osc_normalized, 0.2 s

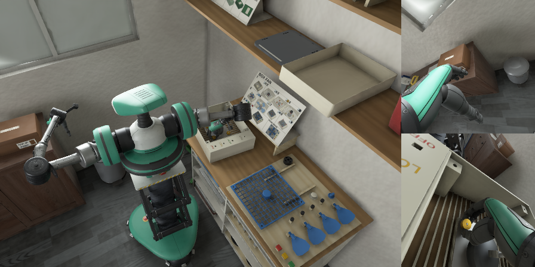R 171 -463 809, 0 0 -100, 31 95 0, 17, tips 14 31 124, 25 63 125, 5 62 125, -10 40 59, -21 40 54. L 365 404 1096, 0 0 -100, -91 -42 0, 96, tips 15 12 123, 21 -106 124, 4 -106 125, -13 -107 122, -28 -104 102. Base. Camera -955 154 2271, 61 -28 -74, -42 -91 -1

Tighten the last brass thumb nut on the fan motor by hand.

[0.000, -0.001, -0.002, 0.005, 0.002, -0.578, 0.96, -0.004, -0.051, 0.032, 0.003, 0.022, 0.011, 0.001, 0.018, 0.017, 0.001, 0.002, -0.006, -0.002, 0.003, -0.007, 0.000, 0.000, 0.000, 0.000, 0.000, 0.000, -1.00, 0.000, 0.000, 0.000, 0.000, 0.000, 0.000, 0.000, 0.000, 0.000, 0.000, 0.000, 0.000, 0.000, 0.000, 0.000, 0.000, 0.000, 0.000]
